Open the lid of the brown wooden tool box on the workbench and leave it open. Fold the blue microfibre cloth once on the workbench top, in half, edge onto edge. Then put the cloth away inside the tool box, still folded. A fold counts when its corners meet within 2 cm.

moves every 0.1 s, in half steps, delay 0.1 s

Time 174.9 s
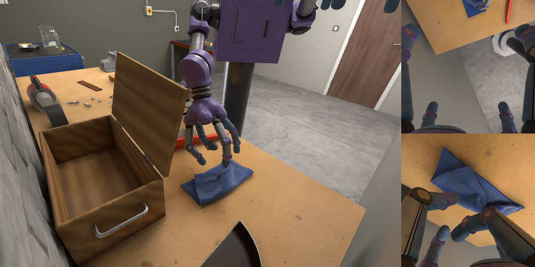C533 R516596369522590462586500550109t500465679i477500638m500594680r432500679 L574493381500600500408500538195t500610679i610500679m500390679r390500679

R499508502500496500500
R496516505498490499500
R492528507497486501500
R491536509496482500500
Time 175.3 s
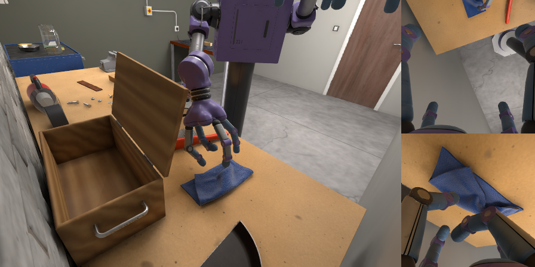C533 R516598369523590462585500553110t500465679i477500638m500595679r432500679 L574493381500600500408499538195t500610679i610500679m500390679r390500679

R493540510496482500500
R491538509496484500500
R493536505497488501500
R496532503498494499500
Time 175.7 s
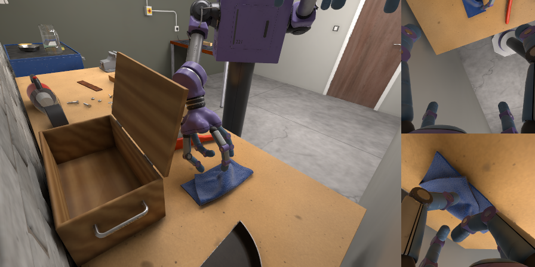C533 R514606371528589463577502563110t500465679i477500638m500595679r432500679 L574493381499600500408499538195t500610679i610500679m500390679r390500679

R499528502
R499524502
R500514500
hold
